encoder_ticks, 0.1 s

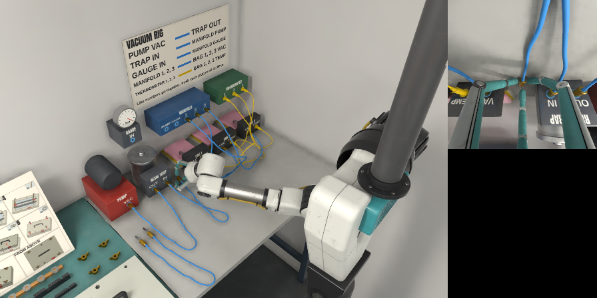R joints 20 7 -30 78 -14 -56 -18, 728 -151 18, 70 -8 -71, 45 82 35, 24, tips 0 -18 199, 16 9 200, -16 9 200. Torso joints 532. Base. Camera -149 555 1101, 51 -57 -64, -74 -67 0
2273,2123,1707,2936,1894,1410,1848,24,0,-18,199,16,9,200,-16,9,200,532,0,0,2048

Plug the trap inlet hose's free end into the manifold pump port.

2277,2108,1710,2914,1863,1409,1876,23,0,-17,200,16,9,200,-15,9,200,532,0,0,2048
